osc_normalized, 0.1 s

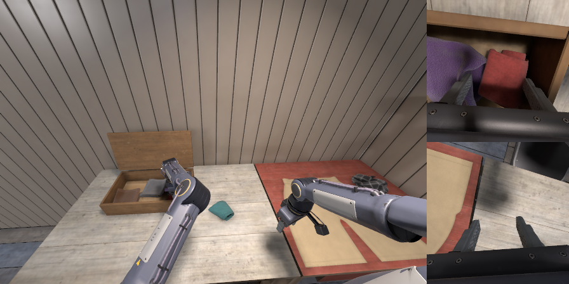R 321 -317 206, 0 0 -100, -34 94 0, 59. L 605 167 69, -1 -1 -100, -100 0 1, 86. Base. Camera 62 -8 795, 83 -6 -56, -8 -100 0

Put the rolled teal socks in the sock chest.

[0.000, 0.000, 0.000, 0.000, 0.000, 0.000, -0.08, -0.001, 0.000, 0.057, 0.001, 0.000, -0.006, -0.56, 0.000, 0.000, 0.000]
